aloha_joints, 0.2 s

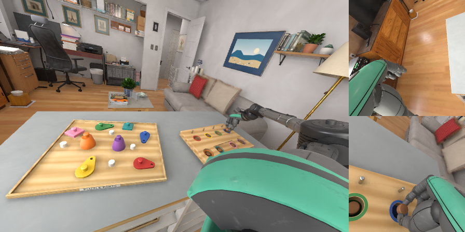R joints 81 121 -91 61 125 -42 -22, 187 -854 55, 1 0 -100, 68 -74 1, 8, tips 16 30 124, 16 61 126, 7 45 63, -10 43 56, -22 42 51. L joints 126 55 -53 109 89 -115 51, 447 220 385, 0 0 -100, -100 0 0, 96, tips 15 12 123, 21 -106 124, 4 -106 125, -13 -107 122, -28 -104 102. Torso joints 151. Base. Head -55 20. Camera 178 -77 415, 43 -77 -47, -79 -57 21
[2.203, 0.957, -0.929, 1.900, 1.552, -2.014, 0.888, 1.00, 0.015, 0.012, 0.123, 0.021, -0.106, 0.124, 0.004, -0.106, 0.125, -0.013, -0.107, 0.122, -0.028, -0.104, 0.102, 1.422, 2.106, -1.580, 1.057, 2.176, -0.740, -0.385, 0.09, 0.016, 0.030, 0.124, 0.016, 0.061, 0.126, 0.007, 0.045, 0.063, -0.010, 0.043, 0.056, -0.022, 0.042, 0.051, 0.151, 0.000, 0.000, 0.000, -0.964, 0.354]

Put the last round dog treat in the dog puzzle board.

[2.204, 0.957, -0.929, 1.900, 1.552, -2.014, 0.889, 1.00, 0.015, 0.012, 0.123, 0.021, -0.106, 0.124, 0.004, -0.106, 0.125, -0.013, -0.107, 0.122, -0.028, -0.104, 0.102, 1.429, 2.100, -1.591, 1.051, 2.179, -0.735, -0.389, 0.00, 0.017, 0.040, 0.122, 0.017, 0.052, 0.123, 0.007, 0.045, 0.062, -0.011, 0.042, 0.057, -0.021, 0.041, 0.051, 0.151, 0.000, 0.000, 0.000, -0.963, 0.354]
